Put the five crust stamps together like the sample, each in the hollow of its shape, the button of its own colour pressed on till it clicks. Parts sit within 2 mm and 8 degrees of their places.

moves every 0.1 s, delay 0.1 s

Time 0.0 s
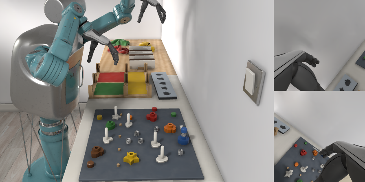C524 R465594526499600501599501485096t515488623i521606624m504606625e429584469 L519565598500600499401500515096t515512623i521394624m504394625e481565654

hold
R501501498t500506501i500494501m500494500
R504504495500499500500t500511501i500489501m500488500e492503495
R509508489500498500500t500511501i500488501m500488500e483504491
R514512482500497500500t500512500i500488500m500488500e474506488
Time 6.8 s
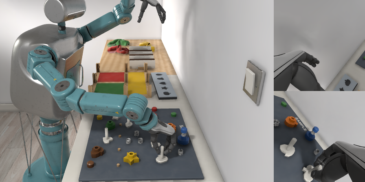C524 R524654452498600501596501528007t516534624i521557626m504554626e438609474 L519565598500600499401500515096t515512623i521394624m504394625e481565654

Rt500503499i500498499m500499499
Rt500508497i499495497m500499498
R500501500t501513495i499493496m500498497
Rt501512496i499492497
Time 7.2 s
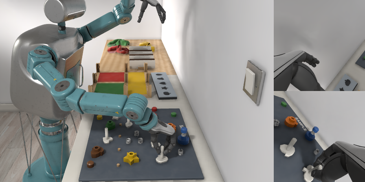C524 R524654452498600501596501528004t515536624i521556625m504553624e438609474 L519565598500600499401500515096t515512623i521394624m504394625e481565654

Ri500491497m500497499
hold
hold
R500496501
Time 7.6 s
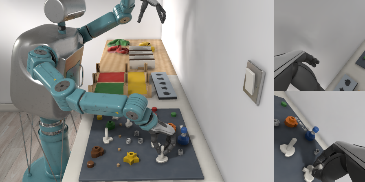C524 R524654452498600501596501528003t515536623i522556625m504552624e438609474 L519565598500600499401500515096t515512623i521394624m504394625e481565654

R500491501
R499480501
R498471502
R497465504500502500500
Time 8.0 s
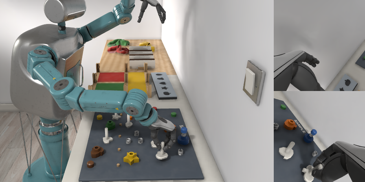C524 R523647453498600501596501528003t515536623i522556625m504552624e437606473 L519565598500600499401500515096t515512623i521394624m504394625e481565654

R496464506500505500500e489485491
R494468511500510500500
R491474517500515500500t502512496i498490496
R490478520500517500500t502513496i498489496m500497499
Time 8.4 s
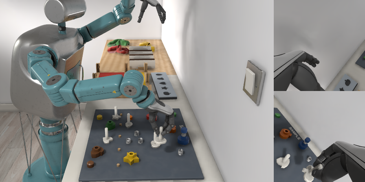C524 R521633457499600500599501514002t515536623i522556625m504552624e430602469 L519565598500600499401500515096t515512623i521394624m504394625e481565654

R491482519501517500500
R493490517501517500500
R494497515500518500500
R494499513500518500500
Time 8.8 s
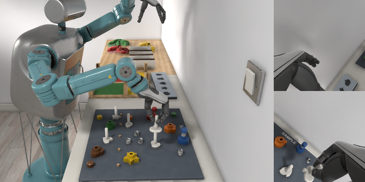C524 R517629464499600500599501489002t515536624i521556625m504551624e424601466 L519565598500600499401500515096t515512623i521394624m504394625e481565654

R494500513501517500500
R494501513501517500500
R493501513500518500500
R493500513500518500500
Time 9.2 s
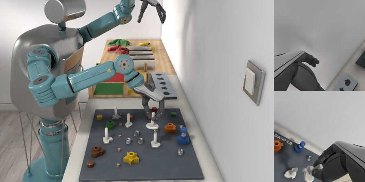C524 R515629470499600501594501465002t515536624i521556625m504551624e423601465 L519565598500600499401500515096t515512623i521394624m504394625e481565654

R494500513500517500500
R495501513500517500500
R494501513500517501500
R494500513501517501500
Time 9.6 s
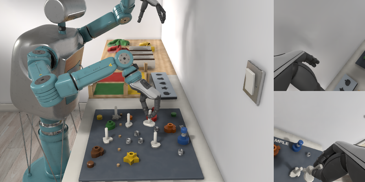C524 R512629475500600501582501442002t515537624i521556625m504551624e425601466 L519565598500600499401500515096t515512623i521394624m504394625e481565654

R495499513501517500500e510496505
R494499513500518500500
R494499513500518500500
R494501512500517501500
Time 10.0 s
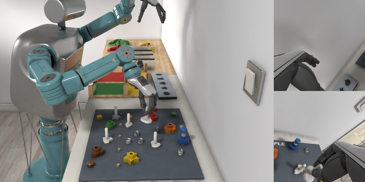C524 R509628481500600502565501424002t515537624i521556625m504551624e430600468 L519565598500600499401500515096t515512623i521394624m504394625e481565654

R494500512500517501500t502508497i500491496m501500500
R494500513500517500500
R494499513500517500500e514495508
R494500513500517501500e513490509
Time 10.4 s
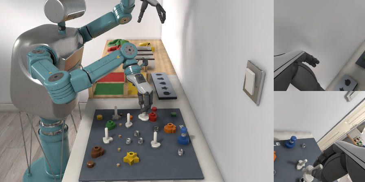C524 R507629486501600502544501410003t515536623i522555625m504552625e436600472 L519565598500600499401500515096t515512623i521394624m504394625e481565654

R494500513500517501500e513486509
R495499511500514500500e510483507
R496500508500511500500e507483506
R498499505500508501500e504485505
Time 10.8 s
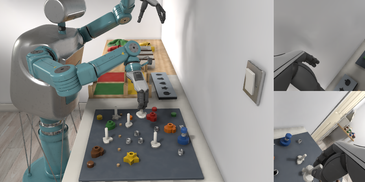C524 R505629491501600501524501403003t515536623i522555625m504552625e440593475 L519565598500600499401500515096t515512623i521394624m504394625e481565654

R498499503500505500500
R499501502500503500500
hold
R500500500
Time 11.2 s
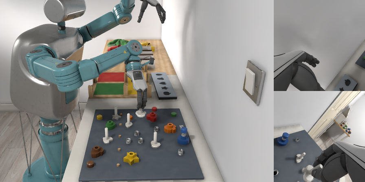C524 R504629492501600501519501402003t515536623i522555625m504552625e441591476 L519565598500600499401500515096t515512623i521394624m504394625e481565654

hold
hold
B500502504
B500509515
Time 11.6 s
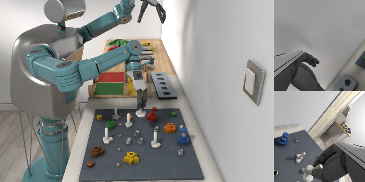C524 R505629492501600502519501402003t515536623i522555625m504552625e441591476 L519565598500600499401500514096t515512623i521394624m504394625e480565654

B500519531
B500529547
B499536559
B499541566
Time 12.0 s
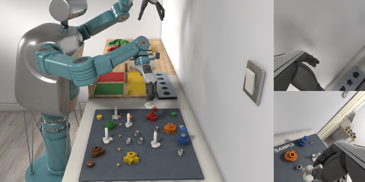C524 R519629521500600502532502405003t515536623i522555625m504552625e458592497 L519565628500600499400500501096t515512623i521394624m504394625e474565679

B499542568
B499540565
B499536559
B499530549
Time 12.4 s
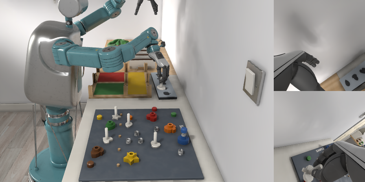C524 R533628569500600501550501413003t515536623i522555625m504552625e478591532 L512565674500600499402500482096t515512623i521394624m504394625e458565714

B499521535
Rt503509498 B500511519
hold
hold
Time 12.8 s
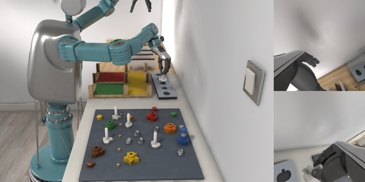C524 R535628586500600501556501417003t516536624i522555625m504552625e483591546 L507565689501600499403500475096t515512623i521394624m504394625e450565725

hold
hold
hold
hold
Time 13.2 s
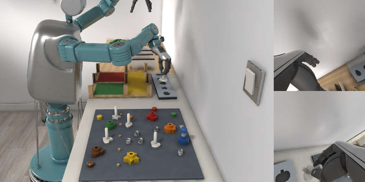C524 R536628585500600502556501417003t516536624i522556625m504552625e483591545 L508565688500600499403500475096t515512623i521394624m504394625e450565725

Rt502510496i499490496
hold
Rt502511496
hold
